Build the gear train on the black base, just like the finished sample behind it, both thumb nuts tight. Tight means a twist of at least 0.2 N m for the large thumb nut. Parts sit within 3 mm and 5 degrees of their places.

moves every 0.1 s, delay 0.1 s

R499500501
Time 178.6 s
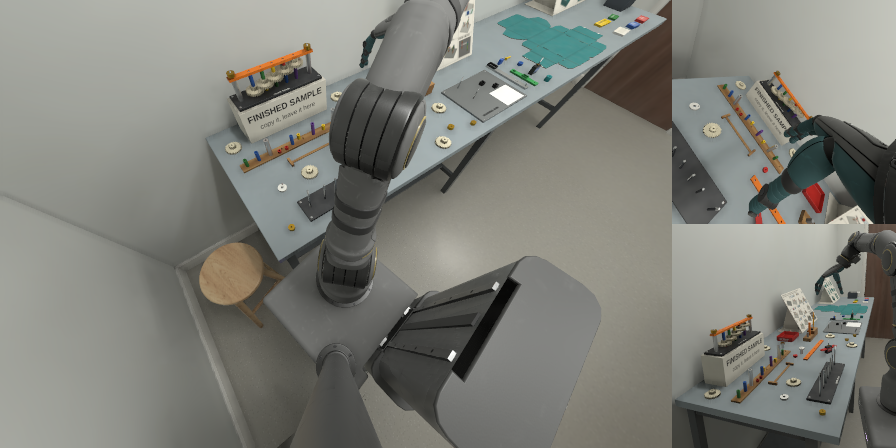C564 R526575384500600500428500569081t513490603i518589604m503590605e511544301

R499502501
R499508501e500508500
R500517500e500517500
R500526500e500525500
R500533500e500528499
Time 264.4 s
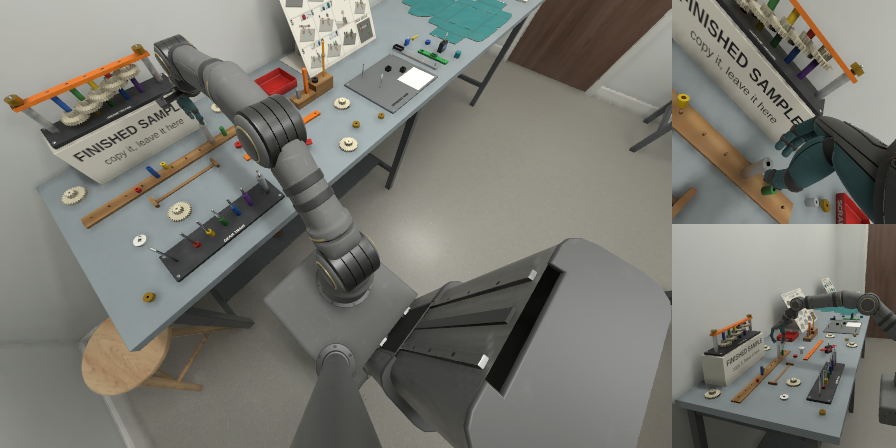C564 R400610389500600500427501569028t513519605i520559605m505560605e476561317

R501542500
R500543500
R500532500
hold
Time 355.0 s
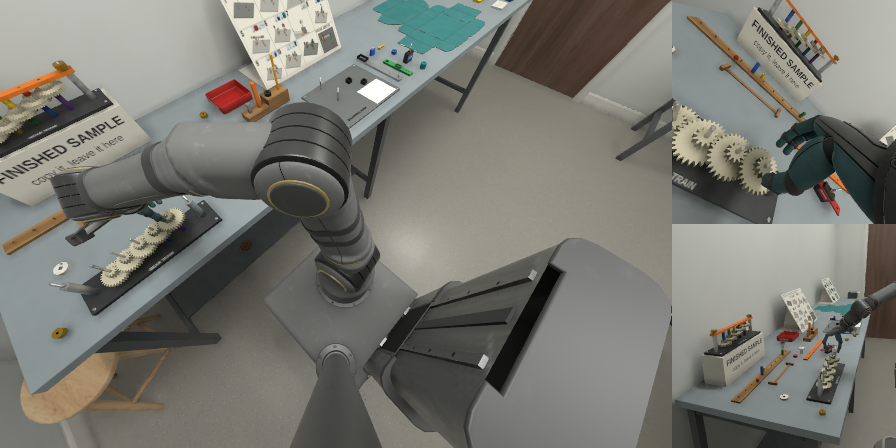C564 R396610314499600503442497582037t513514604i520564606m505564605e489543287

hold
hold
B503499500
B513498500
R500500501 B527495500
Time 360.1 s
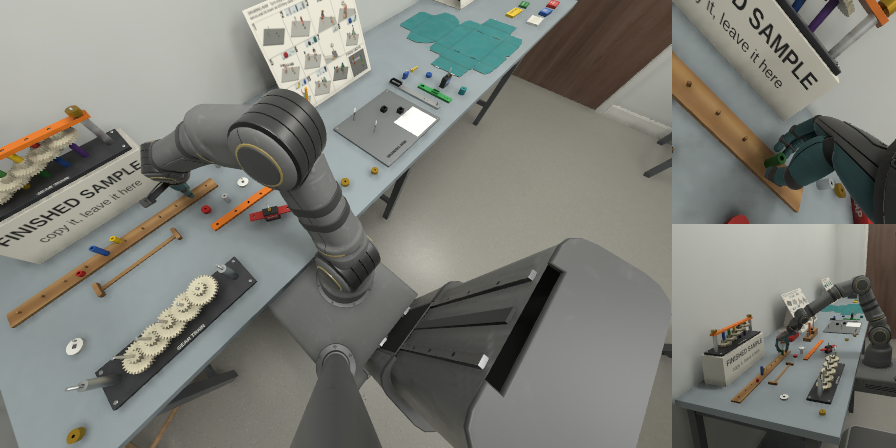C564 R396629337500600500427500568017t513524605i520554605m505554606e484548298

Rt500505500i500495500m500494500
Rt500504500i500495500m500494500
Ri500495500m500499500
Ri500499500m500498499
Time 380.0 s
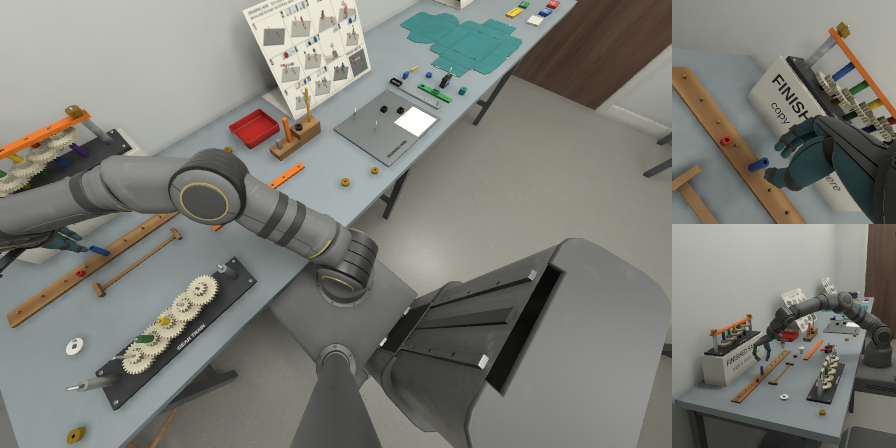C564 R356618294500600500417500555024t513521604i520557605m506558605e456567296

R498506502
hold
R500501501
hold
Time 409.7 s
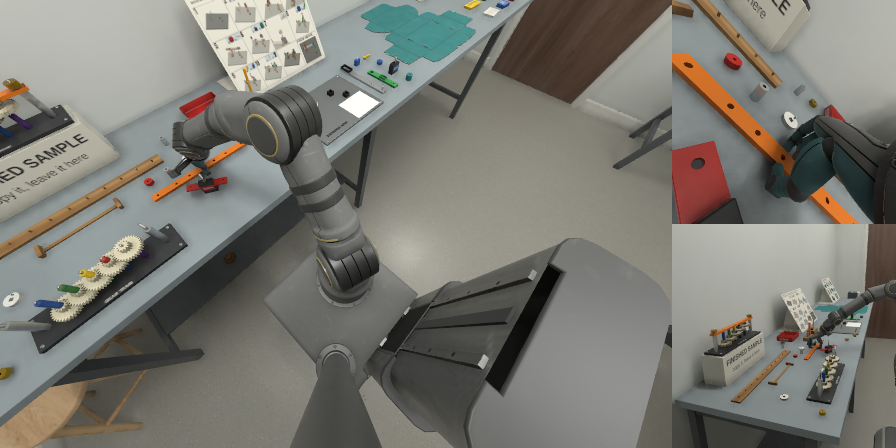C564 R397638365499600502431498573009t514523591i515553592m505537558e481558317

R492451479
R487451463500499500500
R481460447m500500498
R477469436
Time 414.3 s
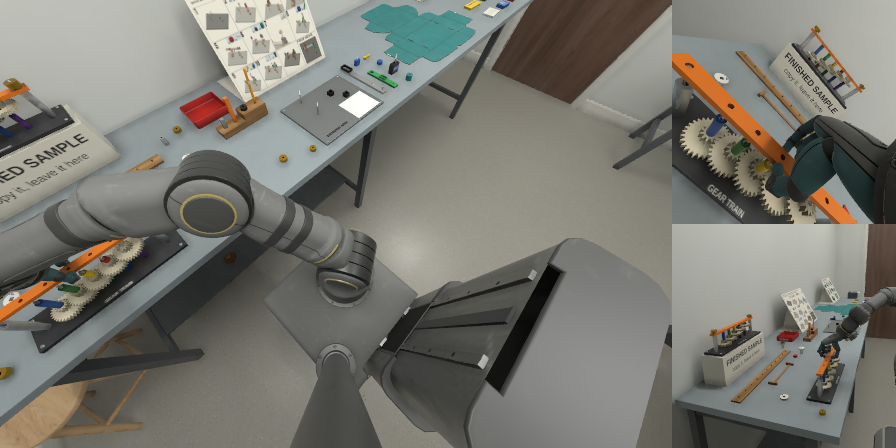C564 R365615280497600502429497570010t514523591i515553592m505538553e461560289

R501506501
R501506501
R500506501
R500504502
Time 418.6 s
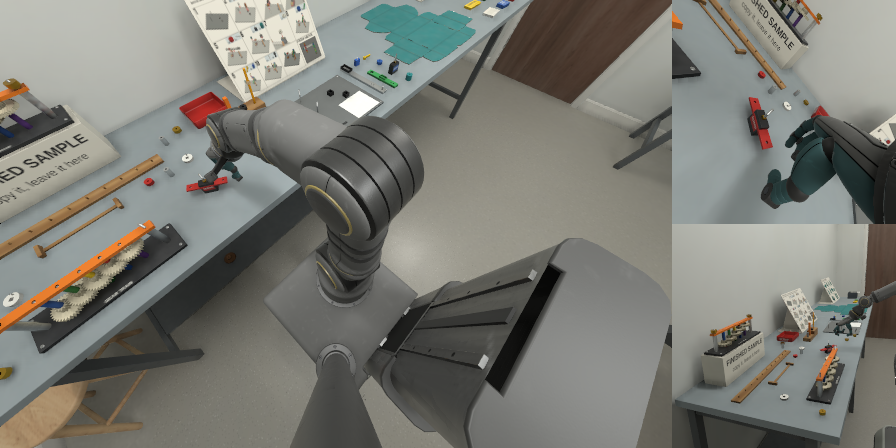C564 R434620349499600499420500561023t514515591i514564592m505536562e505543283

R554510556501497499500
R553511554501497499500
R547518548500497499500
R538525539500497500500
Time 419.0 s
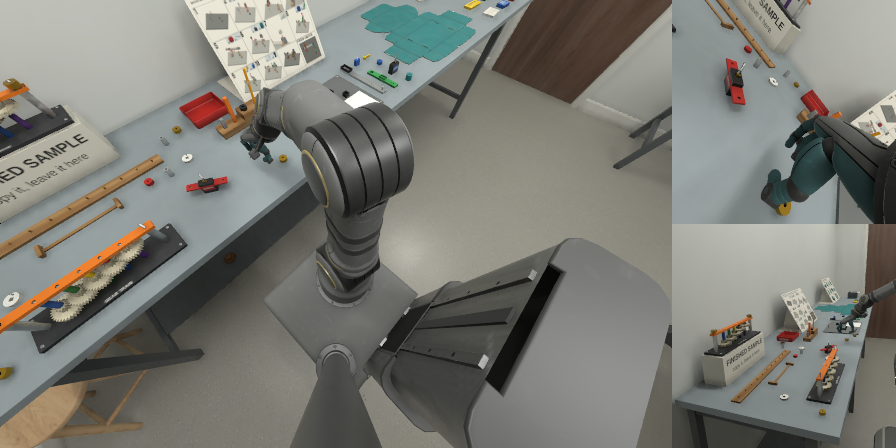C564 R450623366500600500419500558023t514515591i514564592m505536562e502544290

R525525526
R514521515501499500500
R506513506
hold
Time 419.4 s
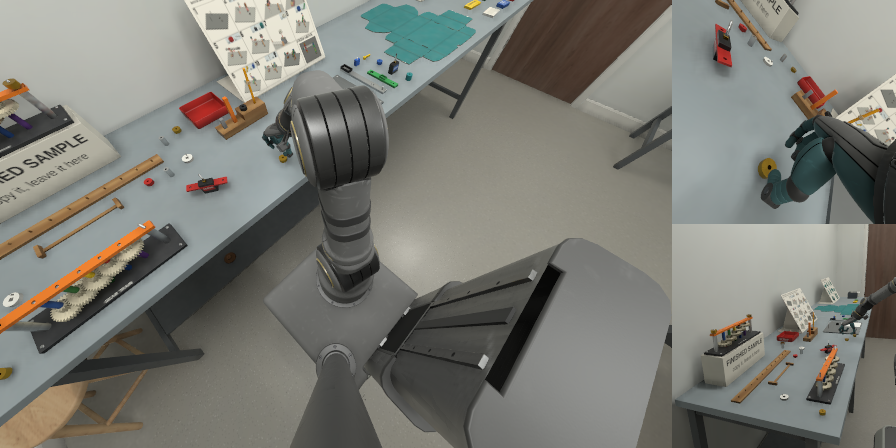C564 R458629373500600499417500556023t514515591i514564592m505536562e500545296

hold
hold
hold
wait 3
R499500500
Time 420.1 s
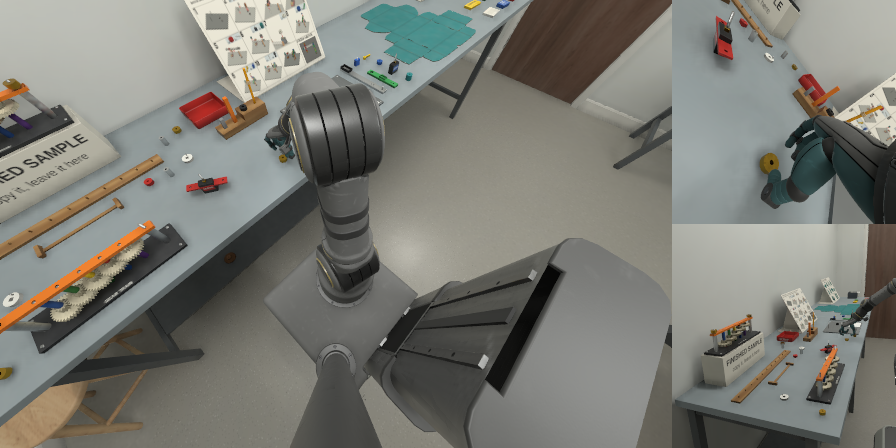C564 R458631374500600500417500556023t514515591i514564592m505536562e499545297

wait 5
R500513502
R500525503
R500526503
hold
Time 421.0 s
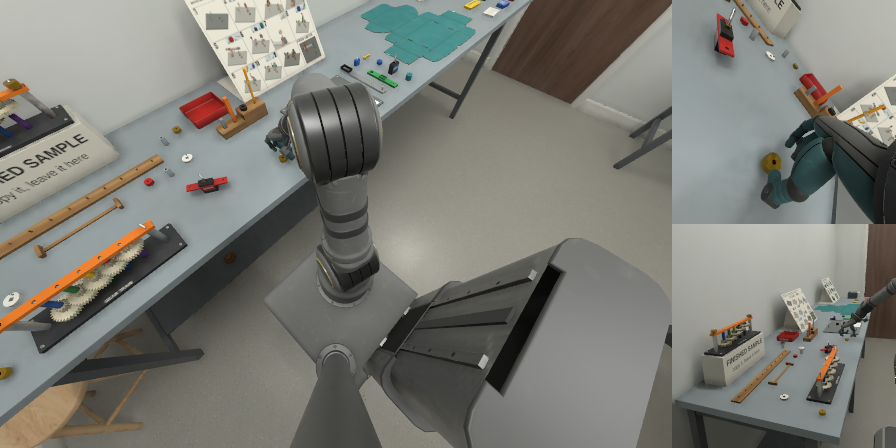C564 R458635374500600500417500556023t514515591i514564592m505536562e498546300

hold
hold
hold
hold
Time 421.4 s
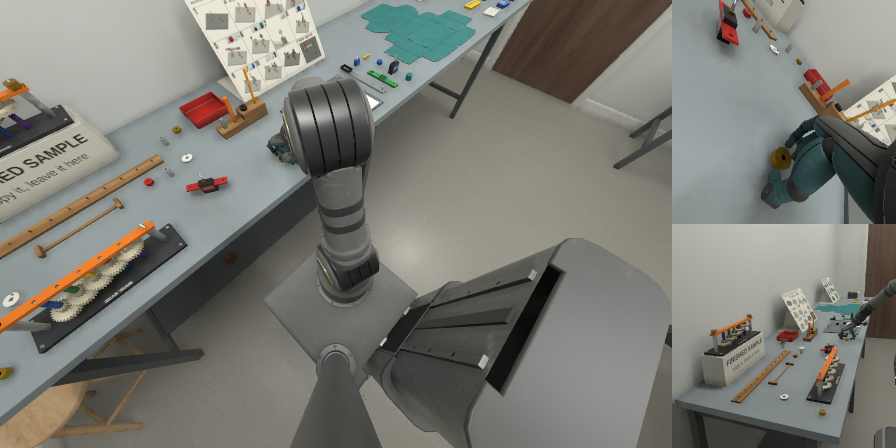C564 R458638374500600500417500556023t514515591i514564592m505536562e497546301

Rt500503500i500497500
Rt500506500i500495500
Ri500495500
Ri501495500
Ri501495500
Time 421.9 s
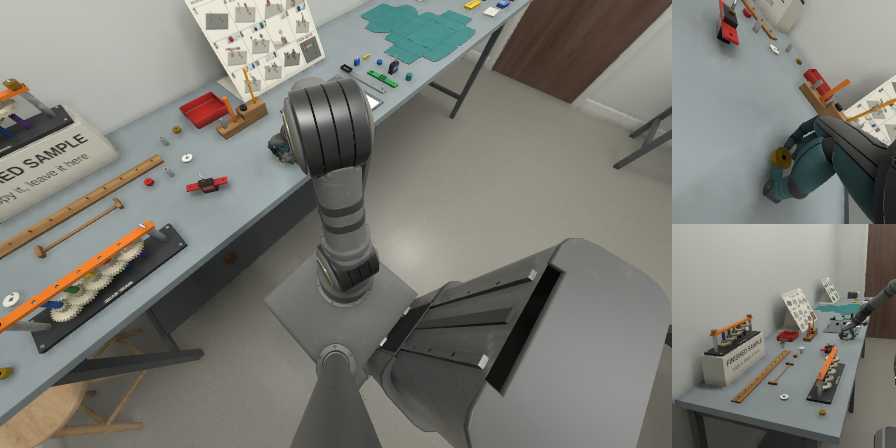C564 R458638374500600500417500556015t514520591i514559592m505536562e497546301

Ri500495500
Ri500499500
Rt500500499i500498499
Rt501503498i501496498m500500498
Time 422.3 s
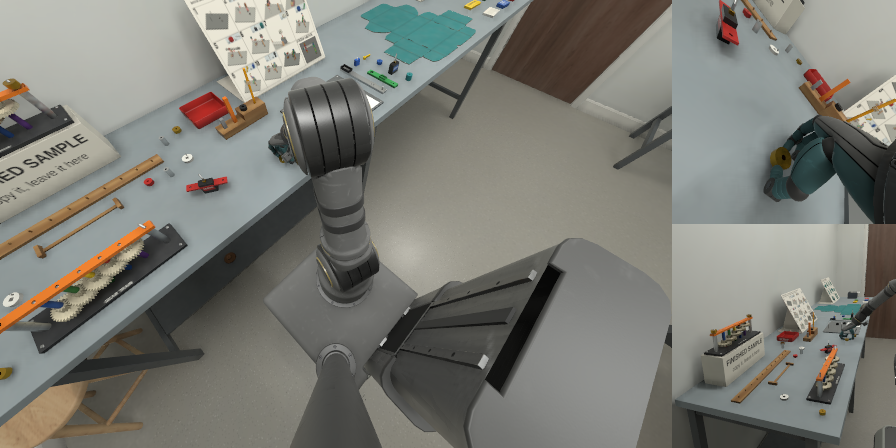C564 R458638374500600500417500556014t514520591i514556592m505536562e497546301

Rt500505498i501494497m500500497
R500499501i501495498
R500494501t500506498i501494498m500500497
R498487499t501506498m500500497
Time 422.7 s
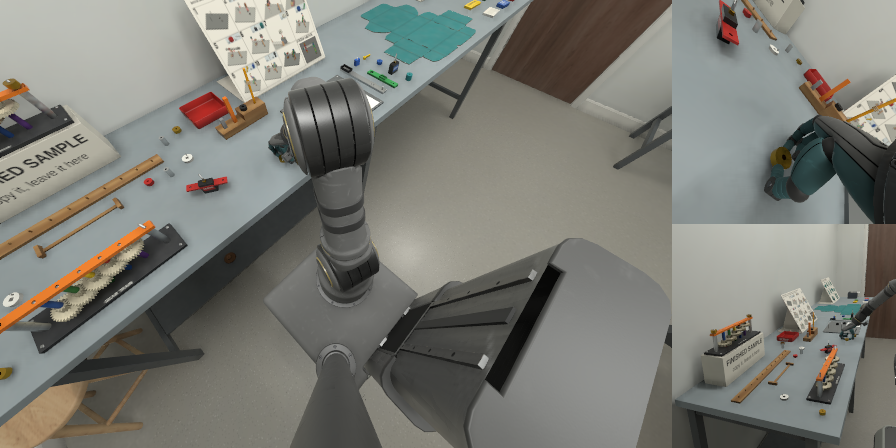C564 R458638375500600500417500556011t514522590i515555591m505536559e497546301

R491474491i501493498
R481463481500501500500m500500497
R468462468500502500500
R458468457
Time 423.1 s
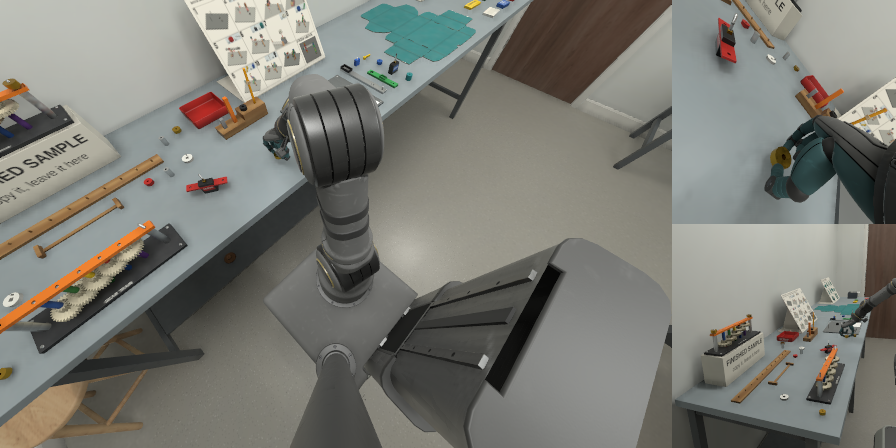C564 R453629370500600500418500557011t514522591i515555592m505536555e500544293

R451474450500503500500m500501498
R448477447
R446478446500503500500
R446479445499503500500
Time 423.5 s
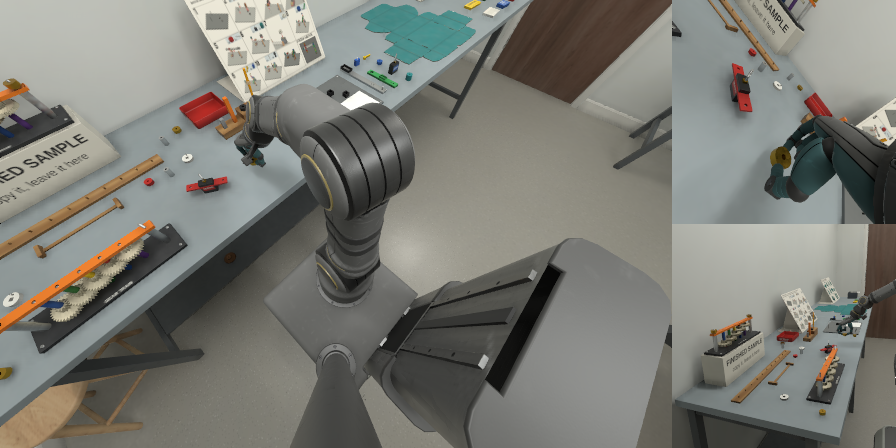C564 R438621354500600500419500559012t514522591i515555592m505537553e504543284

R446479445
R446478445499503501500
R446479445500503501500
R446479445500503501500
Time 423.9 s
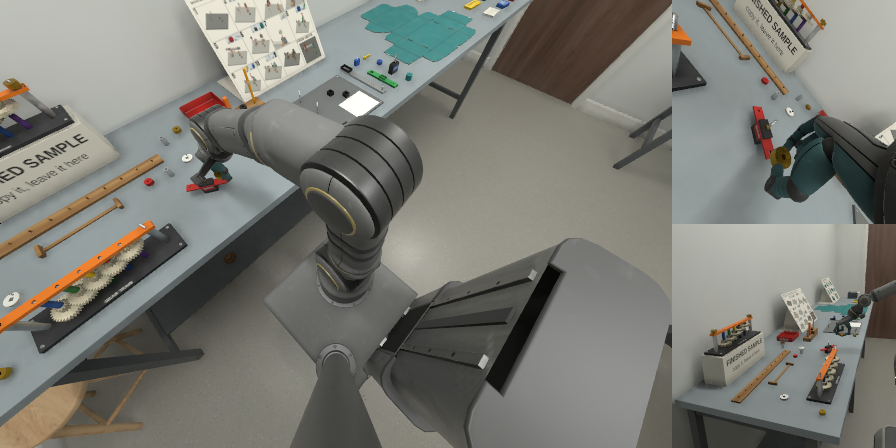C564 R422615338501600500421501561012t514522591i515555592m505537553e504543281

R446479445500503501500
R446479446499503501500
R446478445499503501500
R447481446
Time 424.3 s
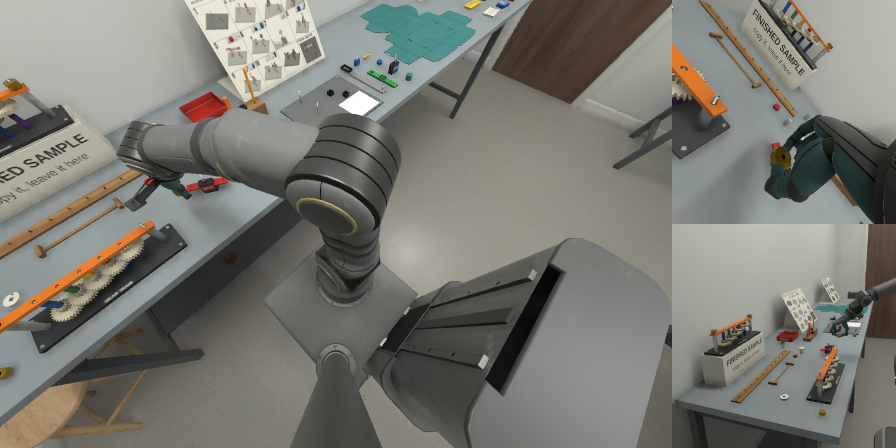C564 R405609321501600500423501563012t514522591i515555592m505537553e499543283

R452490451500503501500
R460502459
R473510473
R485512485
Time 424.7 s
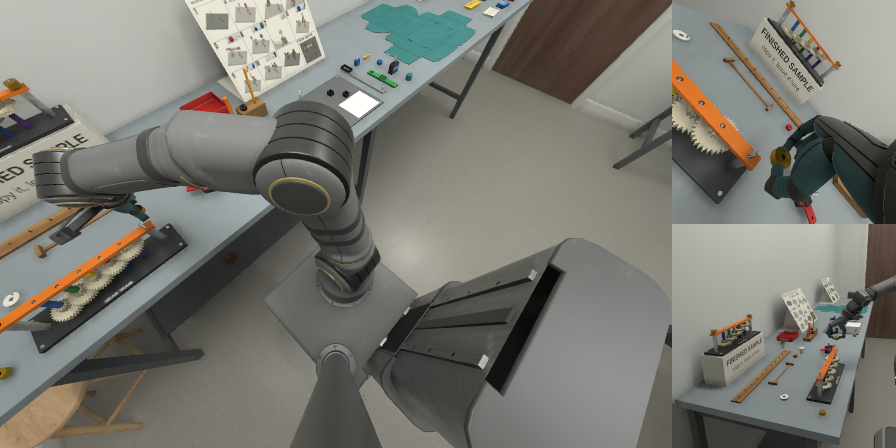C564 R392608307501600500424500565012t514522591i515555592m505537553e490545289

R494509495
hold
hold
hold
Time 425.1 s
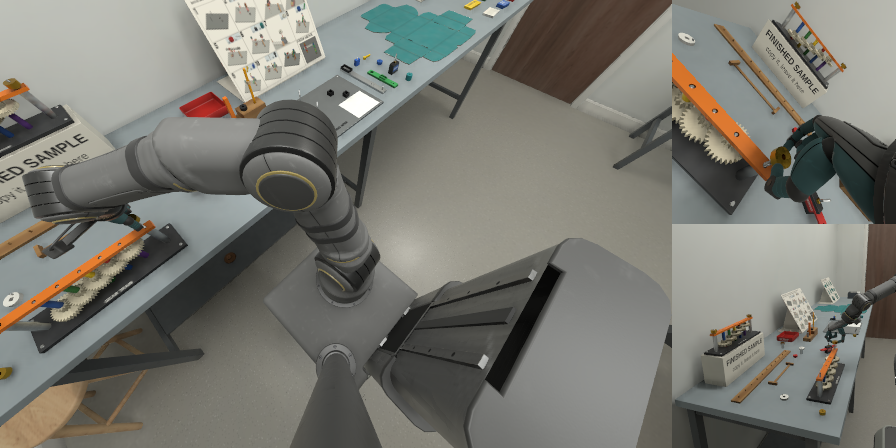C564 R390610306500600500424500565012t514522591i515555592m505537553e488546290

hold
hold
hold
R501500501
hold
hold
R501499501
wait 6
R500500501
R499502501501500499500
R499504501
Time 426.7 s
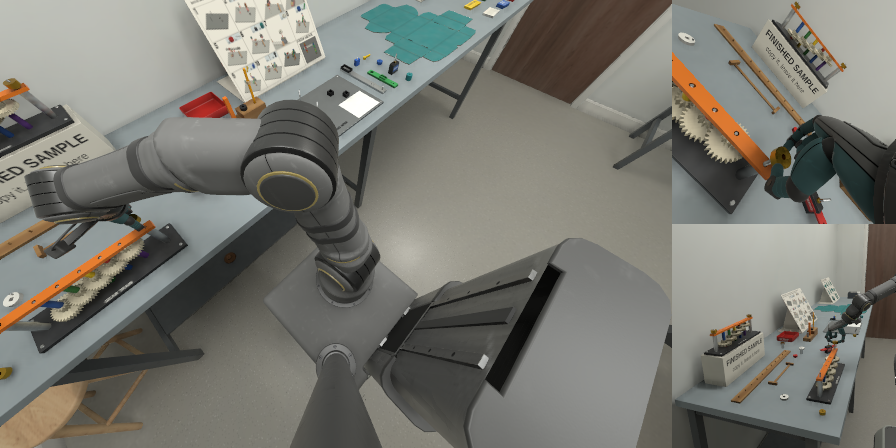C564 R390610306500600500424500565012t514522591i515555592m505537553e488546290

R499505500
R500506500
R501507500
R501507501
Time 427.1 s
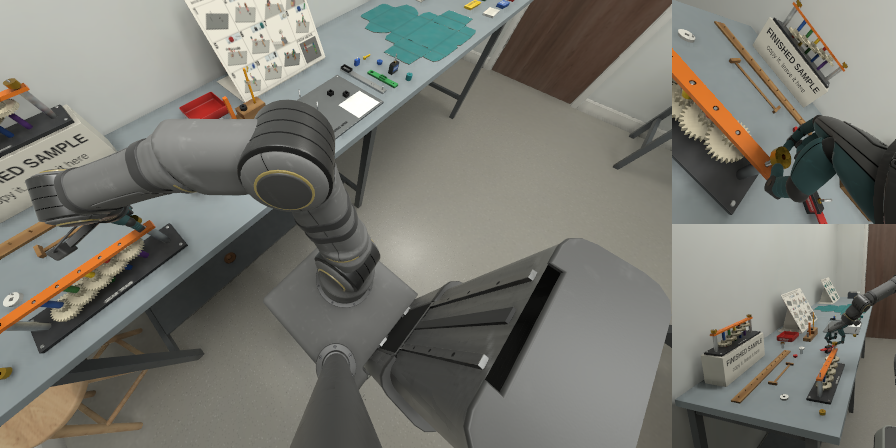C564 R390612306501600501424500565012t514522591i515555592m505537553e488546290

R500507501
R500507501
R500507501
R501506501
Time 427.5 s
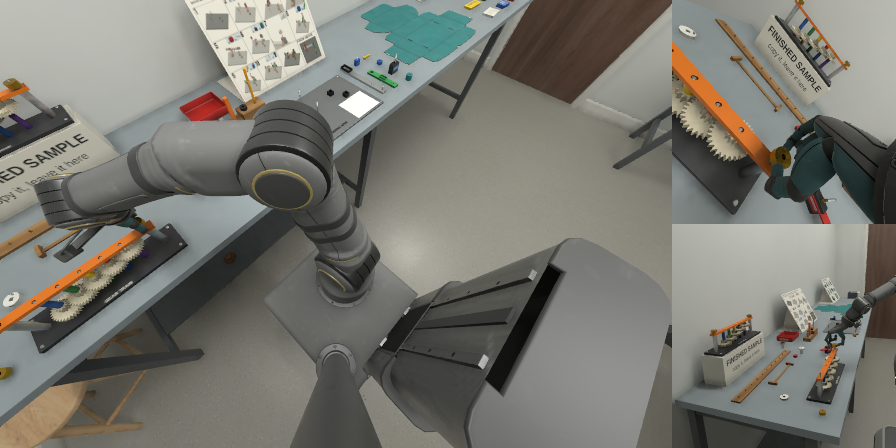C564 R390614306501600501424500565012t514522591i515555592m505537553e487546290

hold
hold
R500500501
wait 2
Rt500503499i501496499
Rt501500500i500499500
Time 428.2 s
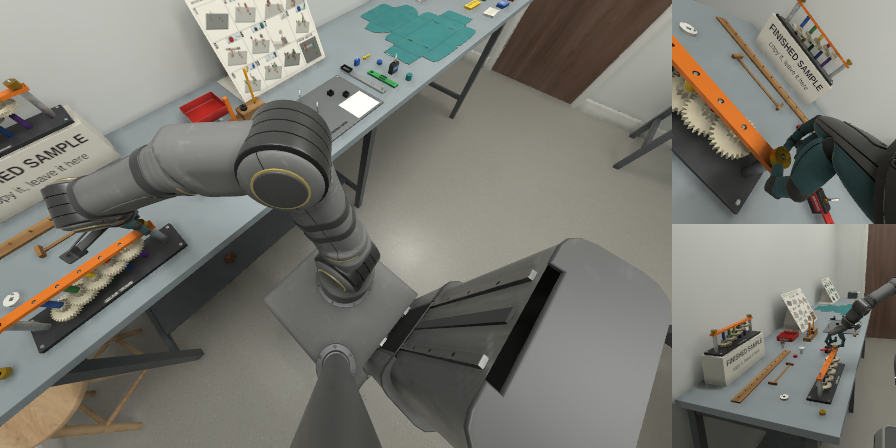C564 R390615306501600501424500565013t514521591i514556592m505537553e487546291

Rt500499500i500501500
Rt500498500i500502500
Rt500497500i500502500
Rt499497500i499502500
hold
Rt500500499i500502500m500499503
R501500494t500501500m500499506
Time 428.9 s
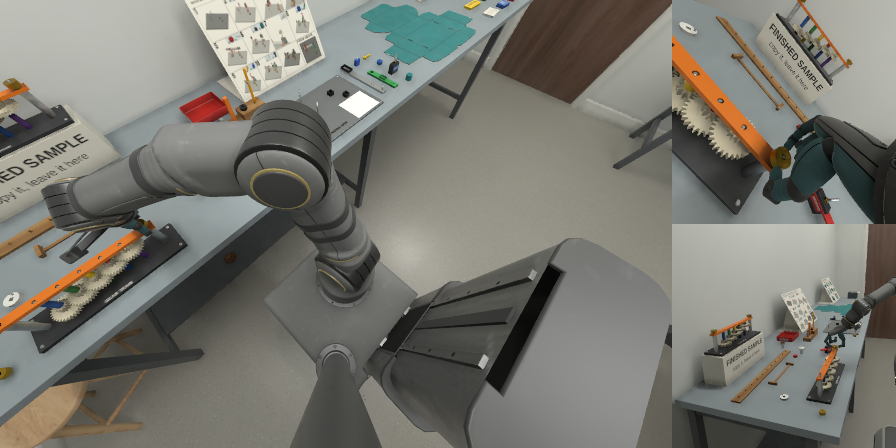C564 R390615306501600501424500565017t514518591i514558592m505537554e487546291

R502500482m500499506
R503500483499499500500t500501500i500500499m500500505
R503500498m500500503
R509500512499498501500
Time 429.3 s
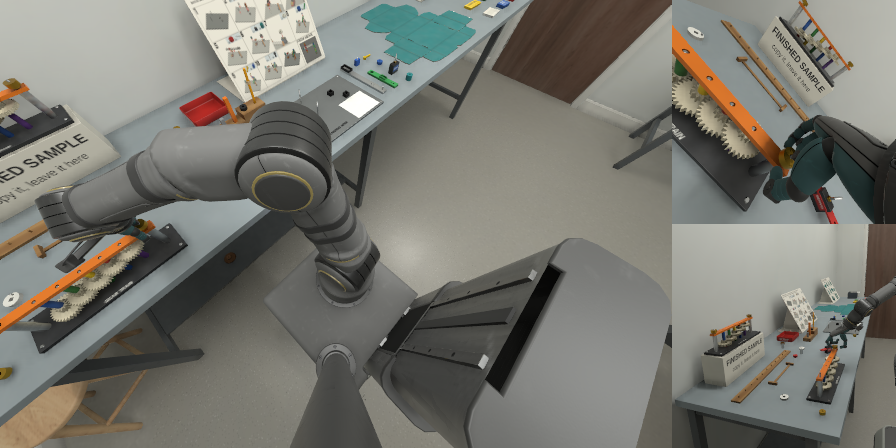C564 R390615302501600501424500565018t514519591i514562593m505536560e487546290

R519500518499498501500i500496499
R516500521499497500500
R500500525500497500500i500495499
R486500518500497500500i500494498
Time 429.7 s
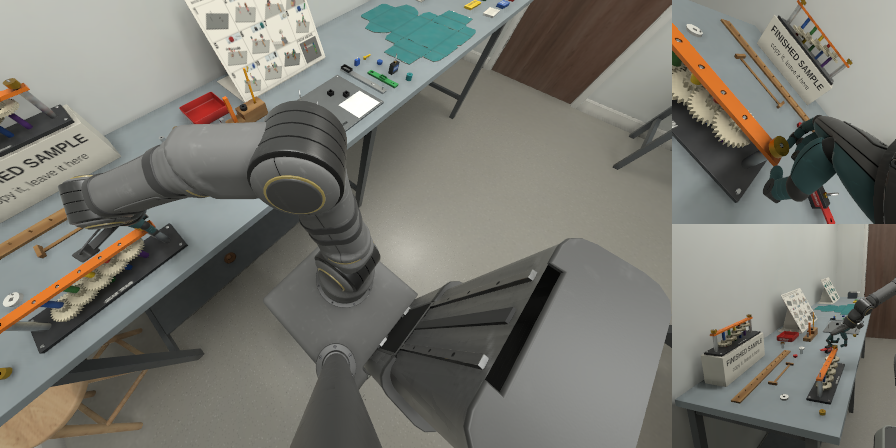C564 R394615307500600500422500563016t514519591i514560592m505536561e491545289

R483500502500497500500i500498499m500500501
R484500488500497500500i500501500
R480500482500496500500
R485500479t503501500
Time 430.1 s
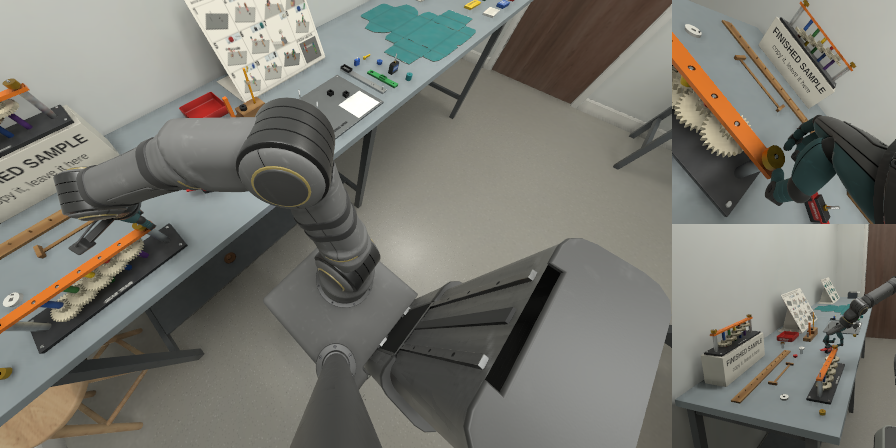C564 R389615307501600500420501560017t510518591i514559591m505536562e486546291

R501501477500497500500t505502499
R514501486500497500500
R517499501500496501500
R516499515t499500500
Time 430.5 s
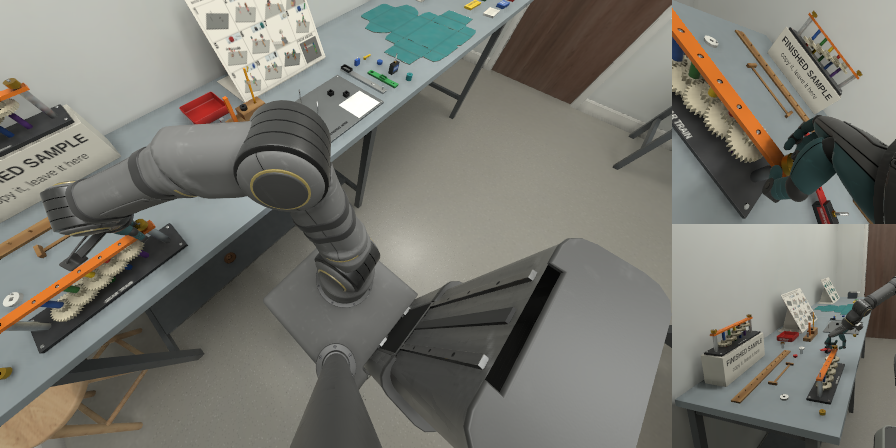C564 R390615305500600500417500555016t515520590i514560591m505536562e489545295

R519500522500497500500t499500500
R515500524500497499500
R498500525500497500500
R484500516500497500500i500495499e486505518
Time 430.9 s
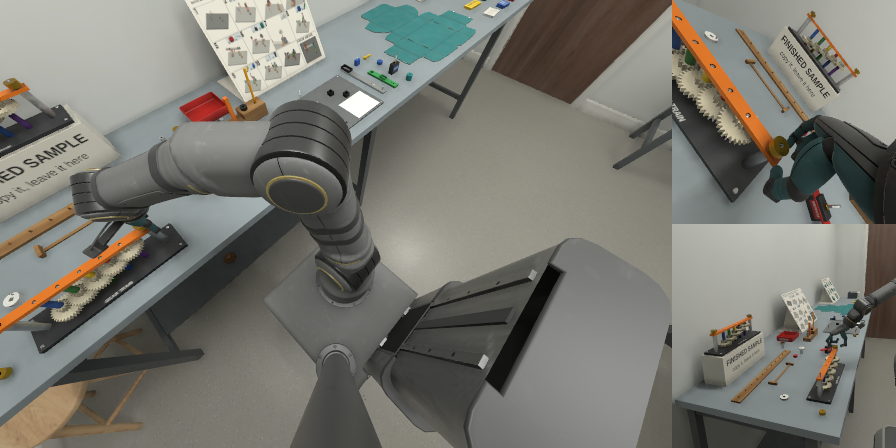C564 R394616308500600500416500554016t514520590i514560591m505536562e492545289

R483500500500497500500i500498500
R485500487500497500500i500500501
R483499480500497500500i500501500
R487499477499496501500i500501500
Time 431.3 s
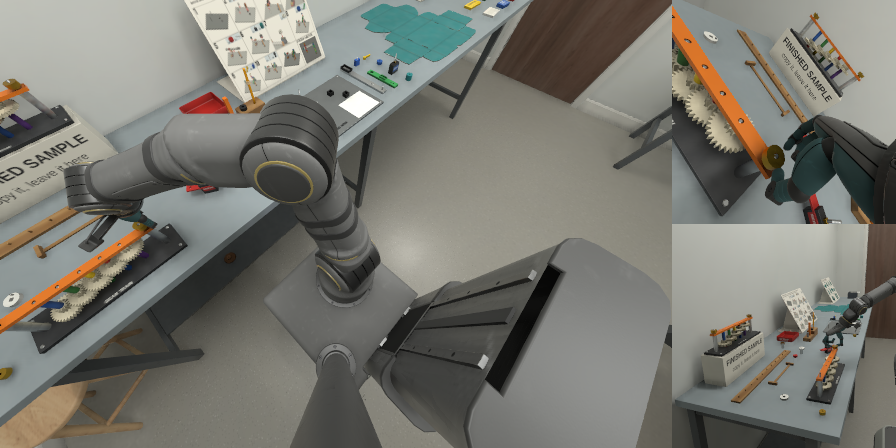C564 R389616307501600500414500551017t510518591i514559592m505536562e487546292

R503500476499496500500t505502499
R515501487t505503498
R517500503500497500500t502502499
R515500517500497500500t500501500
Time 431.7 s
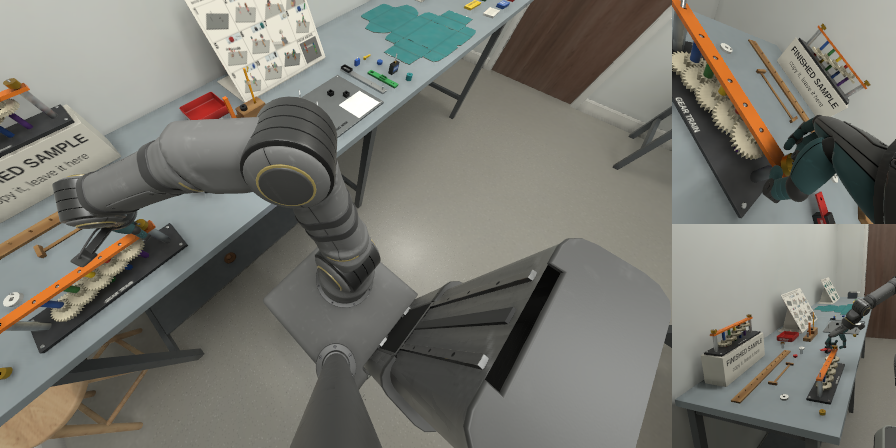C564 R391615306500600500411500546016t515519590i514560592m505536562e490545296

R517500523500497500500t499500500
R512501525500497500500
R495500524500497500500i499496499
R482500514500497500500i500495499
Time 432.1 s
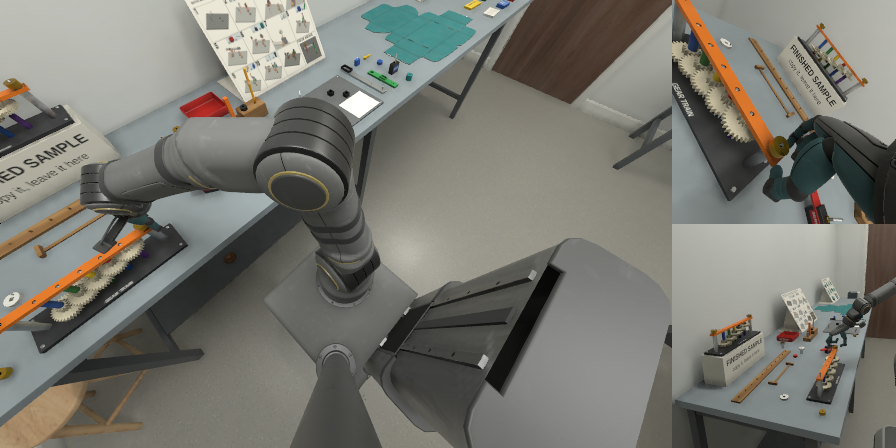C564 R393616308500600500410500545016t514520590i514560592m505536562e492545290

R484500499500497500500i500498500
R487500485500497500500
R485500478500496500500i500501500
R490500476
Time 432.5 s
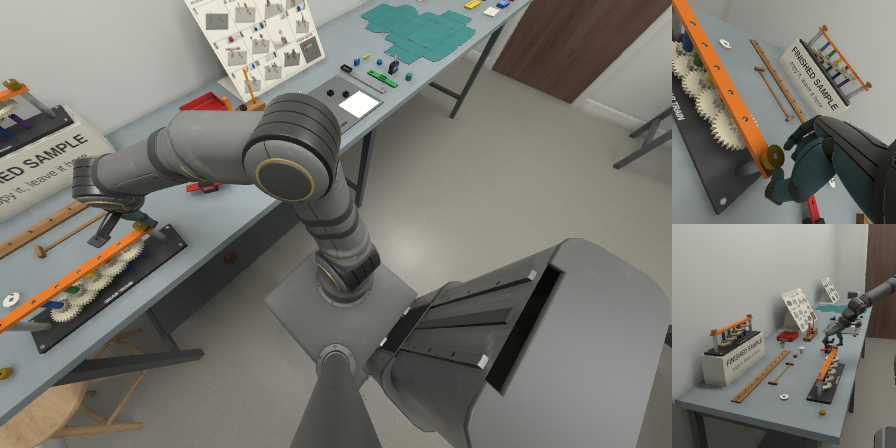C564 R389616307501600500409501541017t510518591i514559592m505536562e488546293

R506500477500496500500
R516500488t504504498
R516500504500497500500t502502499
R513500518500497500500t500501500
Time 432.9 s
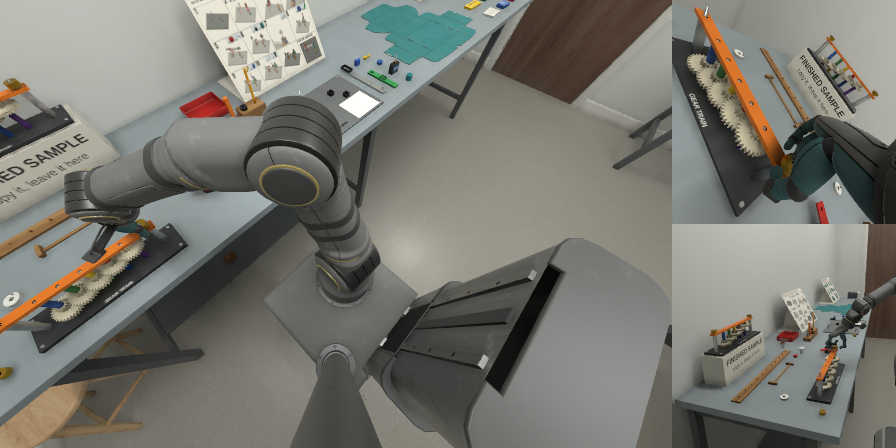C564 R391615306500600500407500537016t515520590i514560592m505536562e491544296

R515501524500497500500t499500500
R509500526500497500500i500498500
R492499523500497500500i500496499
R481500512500497500500i500495499
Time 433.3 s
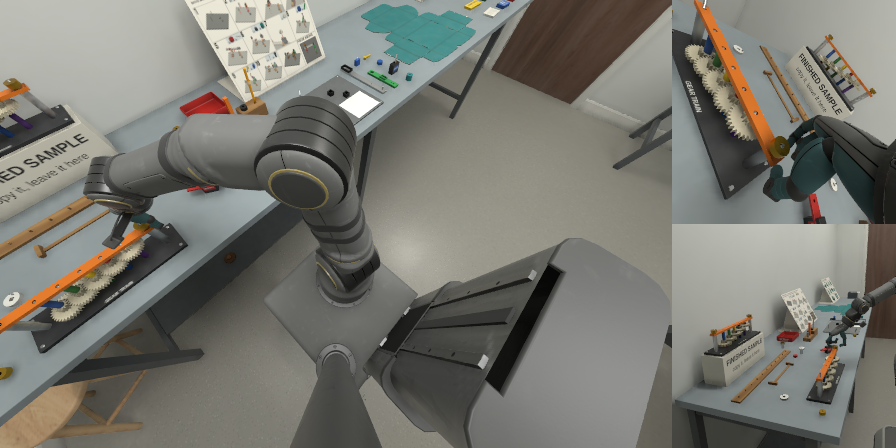C564 R393615312500600500406500534016t514520590i514562592m505536562e493544295

R484501497500496500500
R489501484i500500501
R487500477500497501500i500501500
R493499475499497500500t503501501
